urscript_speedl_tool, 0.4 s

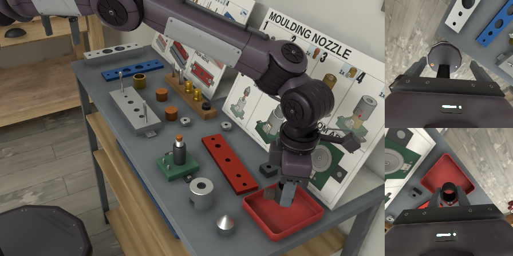R 189 548 517, -1 100 -1, -16 -1 -99, 38. L -396 482 1103, 0 100 0, 85 0 -53, 110. Base. Camera 611, 1 60 80, 100 -1 0

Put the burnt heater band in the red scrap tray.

speedl(in_tool([0.001, 0.000, 0.069, 0.01, 0.01, -0.01]), a=5) # right
rq_move(182) # right
speedl(in_tool([0.000, 0.000, 0.000, 0.00, 0.00, 0.00]), a=5) # left
rq_move(0) # left
set_base([0.000, 0.000, 0.000])
